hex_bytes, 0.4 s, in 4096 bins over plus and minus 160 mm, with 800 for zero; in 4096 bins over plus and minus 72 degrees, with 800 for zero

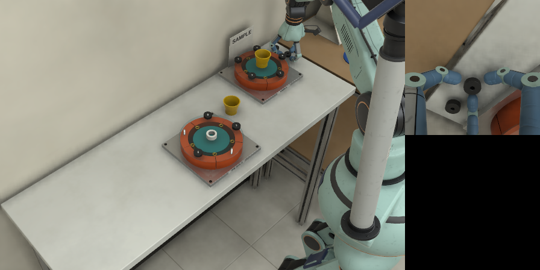R 325 1090 1463, 0 100 0, -60 0 -80, 39, tips 0 -27 133, 23 14 132, -24 14 132. Base. Camera 1932, 0 72 69, 100 -1 0

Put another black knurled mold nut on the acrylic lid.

800800800800800800E598008797FD7867B28028817B9800800800800
